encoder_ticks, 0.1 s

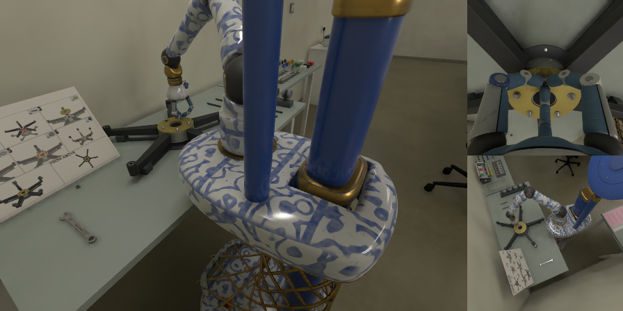R joints 45 54 35 93 -39 46 -164, 533 -189 859, 0 0 -100, -99 16 0, 8, tips 0 -12 132, 10 6 132, -11 6 132. Torso joints 576. Base. Camera -230 452 1296, 49 -66 -56, -82 -58 -3
2565,2658,2441,3101,1600,2577,178,8,0,-12,132,10,6,132,-11,6,132,576,0,0,2048

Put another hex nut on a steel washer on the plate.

2564,2660,2440,3101,1599,2575,179,0,0,-10,130,6,3,129,-8,4,130,576,0,0,2048
